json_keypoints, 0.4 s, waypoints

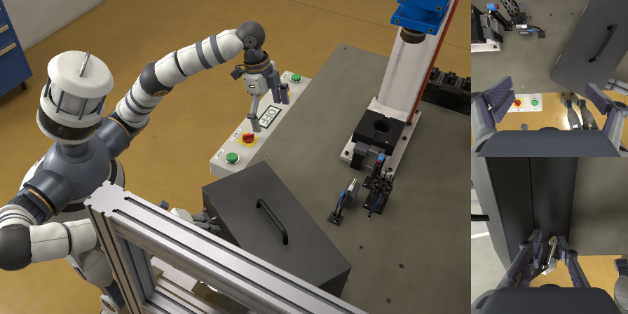R 426 38 119, 36 62 -69, -35 -60 -72, 29. L 467 299 350, 29 -1 -96, -4 -100 0, 120. Camera 826 -497 1138, -34 58 -74, 86 50 0
{"right": {"points": [382.1, -36.3, 202.7, 434.3, 53.1, 137.1, 417.2, 23.4, 101.6]}, "left": {"points": [432.1, 300.3, 465.3, 464.4, 229.6, 350.3, 469.3, 369.2, 350.6]}}

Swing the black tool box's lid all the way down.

{"right": {"points": [382.2, -35.9, 198.0, 434.6, 53.8, 132.8, 417.2, 23.8, 96.8]}, "left": {"points": [432.5, 300.4, 465.2, 464.4, 229.5, 350.1, 469.4, 369.4, 350.4]}}
